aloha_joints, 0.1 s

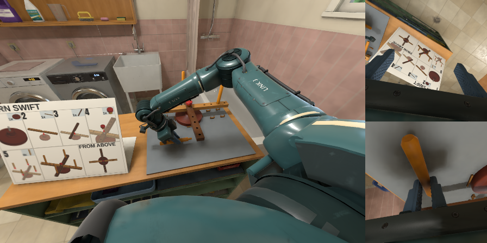R joints 98 24 -119 97 -86 94 -1, 416 -188 56, -15 -48 -87, 95 -31 0, 16. L joints -14 147 49 87 146 -107 38, 354 221 491, 0 0 -100, 0 100 0, 110. Torso joints 444. Base. Head -29 43. Camera 102 -40 496, 63 -36 -69, -49 -87 0
[-0.236, 2.561, 0.847, 1.511, 2.555, -1.868, 0.670, 1.00, 1.704, 0.415, -2.072, 1.698, -1.509, 1.635, -0.019, 0.15, 0.444, 0.000, 0.000, 0.000, -0.511, 0.757]

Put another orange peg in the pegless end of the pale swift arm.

[-0.236, 2.560, 0.847, 1.511, 2.555, -1.867, 0.670, 1.00, 1.701, 0.408, -2.069, 1.691, -1.508, 1.636, -0.018, 0.07, 0.444, 0.000, 0.000, 0.000, -0.510, 0.757]
